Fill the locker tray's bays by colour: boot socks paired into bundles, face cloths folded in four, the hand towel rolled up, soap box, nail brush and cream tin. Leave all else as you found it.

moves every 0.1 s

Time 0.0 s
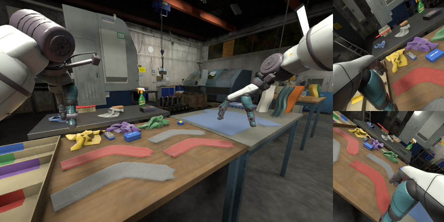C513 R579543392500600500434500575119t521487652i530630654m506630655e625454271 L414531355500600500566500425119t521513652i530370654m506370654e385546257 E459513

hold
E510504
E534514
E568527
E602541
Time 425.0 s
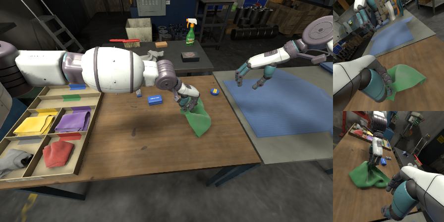C551 R596594369500600500409500542044t521526653i530590654m506590654e666545259 L525623357500600499411499455002t522452652i531431654m506429654e394543318 E494550

L491472489501487500500e489484494
L488471487501484500500m500509496e486486493
L484475487500483500500e485490492
L483480485500483500500
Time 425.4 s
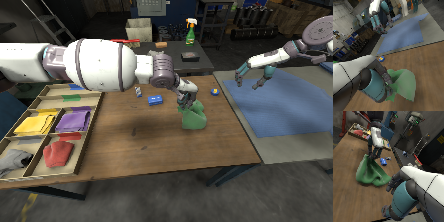C550 R596594369500600500409500542044t521526653i530590654m506590654e666545260 L521613352500600500422500437001t521452652i531431654m506429654e388538316 E494550

L483480485500483501500
R500500500 L482485482500483501500
L479487482500482501500
L479490483499484501500e488494492
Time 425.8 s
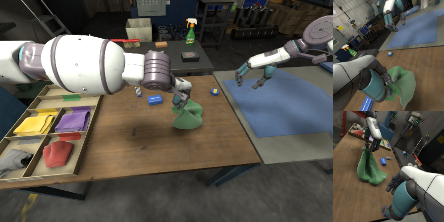C551 R596594369500600500409500542044t521526653i530590654m506590654e666545259 L513606345500600501440501420001t520452652i531431654m506429654e382536312 E494550

L482493487499488501500e491494493
L488496492500493501500e494496496
Le498499499
hold
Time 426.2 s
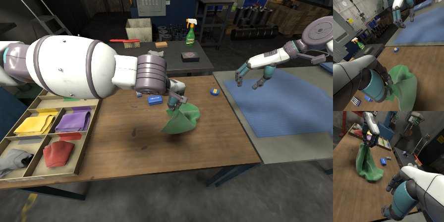C550 R596595369500600500409500542044t521526653i530590654m506590654e666545260 L508604342500600500450500413001t520452652i531431654m506429654e379535310 E494550

hold
hold
hold
hold
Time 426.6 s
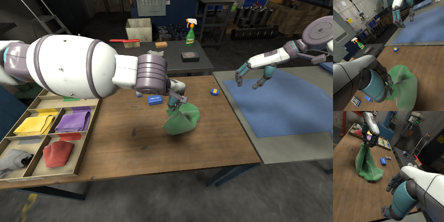C550 R596594369500600500409500542044t521526653i530590654m506590654e666545260 L508604342499600500450500414001t520452652i531431654m506429654e380535310 E494550

hold
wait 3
L500500499500499500500
hold
L500500500
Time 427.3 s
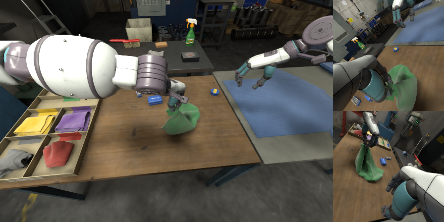C551 R596594369500600500409500542044t521526653i530590654m506590654e666545260 L508604342499600500450500413001t520452652i531431654m506429654e380535310 E494550

hold
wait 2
L503499499500497500500
L506498498500493499500
L511497496500489499500
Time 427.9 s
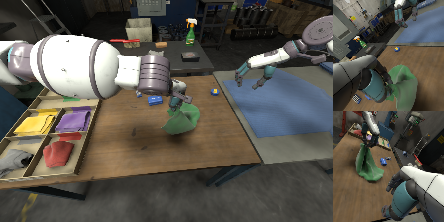C550 R596594369500600500409500542044t521526653i530590654m506590654e666545260 L509604341500600500456500410001t520452652i531432654m506429654e381535311 E494550

L513497496500486500500
L514497497500485501500e528497517
L514498498500484500500e529497516
L514498499500484500500
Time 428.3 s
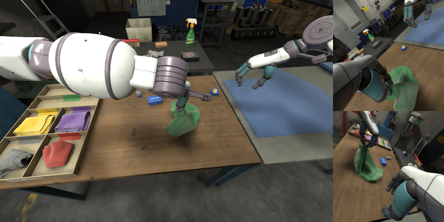C551 R596594369500600500409500542044t521526653i530590654m506590654e666545259 L515602340501600500476500403001t519452652i531432654m506429654e391535317 E494550

L514498499500484500500
L513499499500484501500
L513499499500484501500
L514499500501484500500e531500513
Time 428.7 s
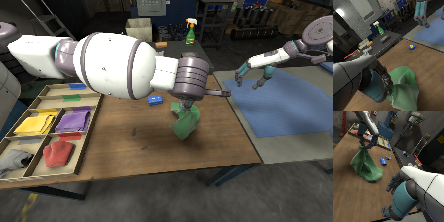C551 R596594369500600500409500542044t521526653i530590654m506590654e666545260 L520602340501600499498499400001t518452652i531432654m506429654e403536322 E494550

L513499500501484500500e531500511
L513499501500484501500e531501511
L513498502500484501500e531502510
L513501502500485501500e530503509
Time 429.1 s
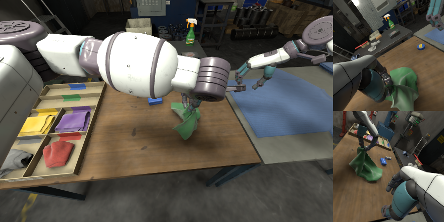C550 R596594369500600500409500542044t521526653i530590654m506590654e666545260 L525601340501600500520500402000t518452652i531432654m506429654e415537327 E494550

L513499503500485500500e530492507
L512500502500484500500t506476491e531482506
L511500502500484501500e531476505
L511500503500484501500e531475504
